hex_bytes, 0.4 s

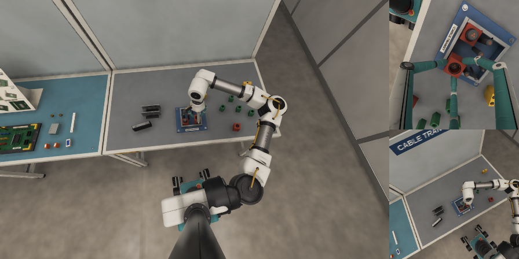R 14 846 410, 0 100 0, -10 0 100, 39, tips 0 -23 199, 23 13 199, -25 14 200. Base. Camera 944, 0 93 36, 100 0 0

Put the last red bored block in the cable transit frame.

7F6802902800800800DC58007F17FC800800800800800800800800800
